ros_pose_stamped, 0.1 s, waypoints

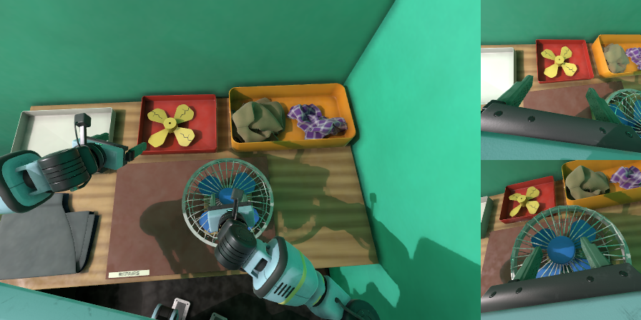R 537 -9 992, 62 33 -72, 47 -88 0, 72. L 562 303 1072, 66 6 -75, 10 -100 0, 100. Base. Camera 375 -83 1729, 35 10 -93, 34 -94 3
right_pose: {position: {x: 0.5372, y: -0.0086, z: 0.9919}, orientation: {x: -0.899, y: -0.223, z: -0.366, w: 0.092}}
right_gripper: {position: 0.0717}
left_pose: {position: {x: 0.5625, y: 0.3033, z: 1.0717}, orientation: {x: -0.933, y: -0.046, z: -0.356, w: 0.017}}
left_gripper: {position: 0.1000}
base: {forward: 0.0000, left: 0.0000, turn_left: 0.000}

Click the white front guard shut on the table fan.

right_pose: {position: {x: 0.5180, y: -0.0179, z: 1.0303}, orientation: {x: -0.900, y: -0.219, z: -0.367, w: 0.089}}
right_gripper: {position: 0.0937}
left_pose: {position: {x: 0.5624, y: 0.3031, z: 1.0720}, orientation: {x: -0.933, y: -0.046, z: -0.356, w: 0.017}}
base: {forward: -0.0002, left: -0.0002, turn_left: 0.000}
